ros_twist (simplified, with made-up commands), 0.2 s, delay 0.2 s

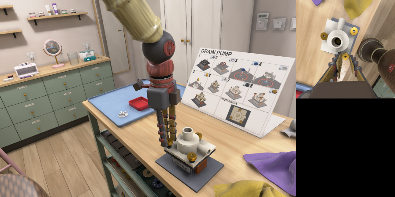R 530 -20 103, 1 0 -100, -93 -36 0, 26. Camera 209 -385 466, 54 73 -42, 77 -63 -11

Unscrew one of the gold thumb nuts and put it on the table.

twist: {linear: {x: -0.003, y: -0.014, z: 0.000}, angular: {x: -0.03, y: -0.01, z: 2.21}}
gripper: {position: 0.010}
